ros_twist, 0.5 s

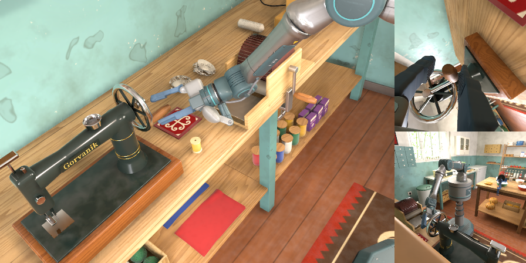R 346 -803 130, 73 -61 -30, 23 64 -73, 52. Camera 803 -160 772, -50 -55 -67, -65 75 -13

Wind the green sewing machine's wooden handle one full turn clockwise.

twist: {linear: {x: -0.022, y: 0.025, z: 0.004}, angular: {x: -0.01, y: -0.02, z: 0.00}}
gripper: {position: 0.055}
